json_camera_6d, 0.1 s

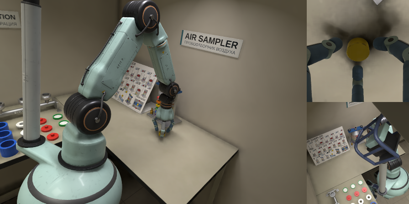R 48 157 981, -10 89 44, 82 33 -48, 51, tips 0 -33 146, 29 17 147, -29 16 147. Base. Camera 586, 10 -89 -43
{"arm": {"position": [0.048, 0.157, 0.981], "rotation": [0.568, -0.307, 0.763, 0.816, 0.328, -0.476], "gripper": 0.051, "thumb": [0.000, -0.033, 0.146], "index": [0.029, 0.017, 0.147], "middle": [-0.029, 0.016, 0.147]}, "base": [0.000, 0.000, 0.000]}

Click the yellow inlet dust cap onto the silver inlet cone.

{"arm": {"position": [0.047, 0.162, 0.984], "rotation": [0.569, -0.309, 0.762, 0.816, 0.328, -0.476], "gripper": 0.051, "thumb": [0.000, -0.033, 0.146], "index": [0.029, 0.017, 0.147], "middle": [-0.029, 0.016, 0.147]}, "base": [0.000, 0.000, 0.000]}
